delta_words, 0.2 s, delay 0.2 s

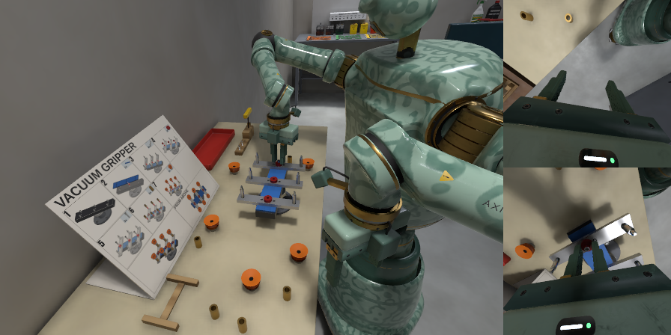R 55 459 731, -1 100 0, 85 1 -52, 19. L 140 384 268, 0 100 1, 93 0 38, 74. Base. Camera 566, -4 55 83, 100 7 0

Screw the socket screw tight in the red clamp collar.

R down 1 tipaway 0 close 19 L right 0 B500500500
